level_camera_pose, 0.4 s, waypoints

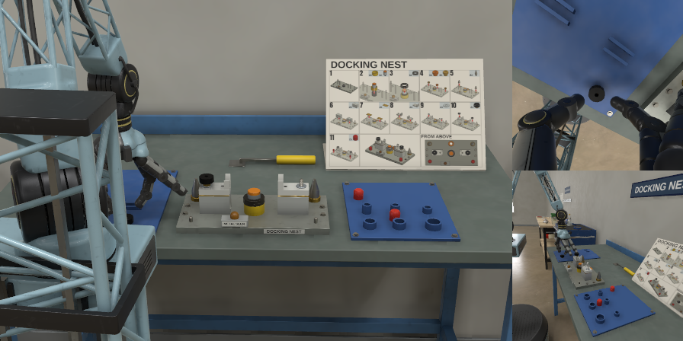R -300 691 1417, 0 100 0, 89 0 46, 43, tips 0 -34 176, 30 125 157, 0 32 178, -30 124 157. Base. Camera 750, 0 40 92, 100 1 0
R425673604500600500589500546043t500500500i500500500m500500500r500500500 B500500500

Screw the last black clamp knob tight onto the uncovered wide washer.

R425681604500600500589500545043
